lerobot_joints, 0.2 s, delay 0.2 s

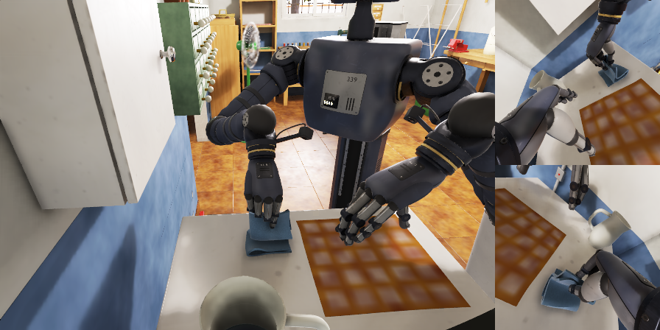R joints 57 14 -57 100 44 -79 23, 534 66 912, 3 4 -100, 71 70 5, 0, tips 15 33 125, 17 50 125, 6 45 63, -10 43 56, -22 42 51. L joints 35 42 -5 117 66 -98 -4, 498 260 986, 4 -3 -100, -79 62 -5, 96, tips 15 12 123, 21 -106 124, 4 -106 125, -13 -107 122, -28 -104 102. Torso joints 643. Camera 923 361 1321, -64 -60 -48, -67 74 -2
{"right_j1.pos": 57.3, "right_j2.pos": 13.6, "right_j3.pos": -57.3, "right_j4.pos": 99.9, "right_j5.pos": 43.6, "right_j6.pos": -78.8, "right_j7.pos": 23.2, "right_grip.pos": 0, "right_thumb_x.pos": 15.3, "right_thumb_y.pos": 33.2, "right_thumb_z.pos": 125.4, "right_index_x.pos": 16.7, "right_index_y.pos": 50.5, "right_index_z.pos": 125.3, "right_middle_x.pos": 6.4, "right_middle_y.pos": 44.9, "right_middle_z.pos": 62.8, "right_ring_x.pos": -9.9, "right_ring_y.pos": 43.1, "right_ring_z.pos": 55.8, "right_little_x.pos": -21.8, "right_little_y.pos": 41.7, "right_little_z.pos": 51.0, "left_j1.pos": 34.7, "left_j2.pos": 41.9, "left_j3.pos": -5.1, "left_j4.pos": 117.3, "left_j5.pos": 66.2, "left_j6.pos": -98.0, "left_j7.pos": -3.6, "left_grip.pos": 100, "left_thumb_x.pos": 15.1, "left_thumb_y.pos": 12.0, "left_thumb_z.pos": 123.1, "left_index_x.pos": 21.1, "left_index_y.pos": -105.6, "left_index_z.pos": 124.2, "left_middle_x.pos": 4.0, "left_middle_y.pos": -106.2, "left_middle_z.pos": 125.3, "left_ring_x.pos": -12.5, "left_ring_y.pos": -106.9, "left_ring_z.pos": 121.5, "left_little_x.pos": -28.1, "left_little_y.pos": -104.4, "left_little_z.pos": 102.2, "t1.pos": 643.3}

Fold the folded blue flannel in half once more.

{"right_j1.pos": 65.2, "right_j2.pos": 9.3, "right_j3.pos": -55.4, "right_j4.pos": 94.8, "right_j5.pos": 49.7, "right_j6.pos": -88.1, "right_j7.pos": 22.8, "right_grip.pos": 0, "right_thumb_x.pos": 16.7, "right_thumb_y.pos": 55.5, "right_thumb_z.pos": 117.4, "right_index_x.pos": 20.5, "right_index_y.pos": 31.1, "right_index_z.pos": 116.7, "right_middle_x.pos": 6.4, "right_middle_y.pos": 44.1, "right_middle_z.pos": 63.4, "right_ring_x.pos": -10.3, "right_ring_y.pos": 42.7, "right_ring_z.pos": 55.8, "right_little_x.pos": -21.1, "right_little_y.pos": 40.9, "right_little_z.pos": 51.6, "left_j1.pos": 34.7, "left_j2.pos": 42.0, "left_j3.pos": -5.1, "left_j4.pos": 117.3, "left_j5.pos": 66.2, "left_j6.pos": -98.0, "left_j7.pos": -3.6, "left_grip.pos": 100, "left_thumb_x.pos": 15.0, "left_thumb_y.pos": 12.0, "left_thumb_z.pos": 123.1, "left_index_x.pos": 21.1, "left_index_y.pos": -105.6, "left_index_z.pos": 124.2, "left_middle_x.pos": 4.0, "left_middle_y.pos": -106.2, "left_middle_z.pos": 125.3, "left_ring_x.pos": -12.6, "left_ring_y.pos": -106.9, "left_ring_z.pos": 121.5, "left_little_x.pos": -28.2, "left_little_y.pos": -104.4, "left_little_z.pos": 102.2, "t1.pos": 643.3}
